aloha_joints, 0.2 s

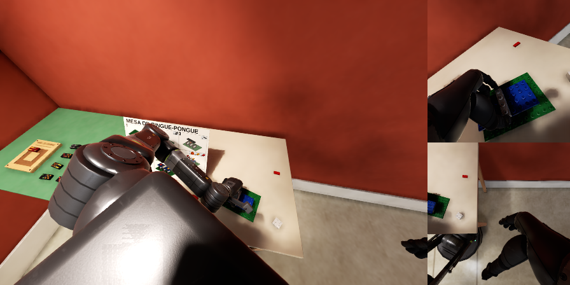R joints 67 79 -65 111 -80 84 -144, 332 -330 308, -57 29 -77, 82 8 -57, 96, tips 15 -12 123, 21 106 124, 4 106 125, -13 107 122, -28 104 102. L joints 36 44 -97 129 -7 -82 114, 271 97 74, 4 -24 -97, -98 -21 1, 39, tips 15 -8 124, 15 -80 125, 6 -45 63, -10 -43 56, -22 -42 51. Torso joints 397. Base. Head 40 52. Camera 48 47 722, 47 40 -79, 64 -77 0
[0.629, 0.765, -1.689, 2.251, -0.128, -1.428, 1.988, 0.41, 0.015, -0.008, 0.124, 0.015, -0.080, 0.125, 0.006, -0.045, 0.063, -0.010, -0.043, 0.056, -0.022, -0.042, 0.051, 1.169, 1.387, -1.130, 1.929, -1.395, 1.463, -2.507, 1.00, 0.015, -0.012, 0.123, 0.021, 0.106, 0.124, 0.004, 0.106, 0.125, -0.013, 0.107, 0.122, -0.028, 0.104, 0.102, 0.397, 0.000, 0.000, 0.000, 0.697, 0.908]

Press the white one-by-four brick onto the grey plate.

[0.619, 0.763, -1.692, 2.229, -0.140, -1.410, 1.994, 0.25, 0.017, -0.042, 0.118, 0.019, -0.047, 0.117, 0.006, -0.045, 0.063, -0.010, -0.044, 0.055, -0.021, -0.041, 0.051, 1.169, 1.387, -1.130, 1.928, -1.395, 1.464, -2.507, 1.00, 0.015, -0.012, 0.123, 0.021, 0.106, 0.124, 0.004, 0.106, 0.125, -0.013, 0.107, 0.122, -0.028, 0.104, 0.102, 0.397, 0.000, 0.000, 0.000, 0.696, 0.908]
